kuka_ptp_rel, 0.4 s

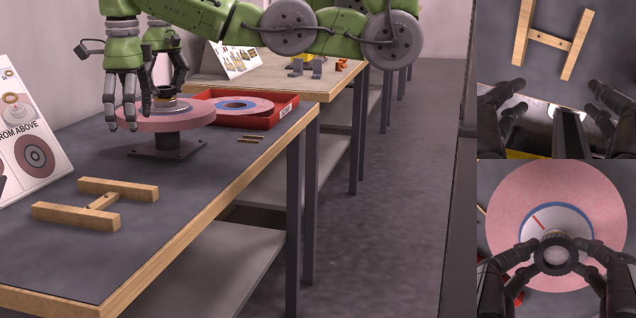R joints -20 45 16 55 114 155 79, 622 1 164, 0 0 -100, 57 82 0, 41, tips 19 -29 146, 18 28 146, -18 28 146, -18 -28 146. L joints 17 -5 91 28 118 150 -151, 514 327 180, 0 0 -100, 29 -96 0, 80, tips 18 48 147, 18 -48 147, -18 -48 147, -18 48 147. Torso joints 753. Base. Camera -48 1185 439, 35 -88 -33, -93 -37 -2

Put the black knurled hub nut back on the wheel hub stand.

R: PTP_REL {A1 -0.14, A2 2.65, A3 -5.73, A4 3.63, A5 -2.60, A6 2.44, A7 28.85}
R: GRIP(26.1)
R: SET_thumb({thumb_x 0.0, thumb_y -0.9, thumb_z 0.0})
R: SET_ring({ring_x 0.0, ring_y 0.1, ring_z 0.0})
L: PTP_REL {A1 0.01, A2 0.10, A3 -0.10, A4 -0.03, A5 0.03, A6 -0.03, A7 0.02}
L: GRIP(79.5)
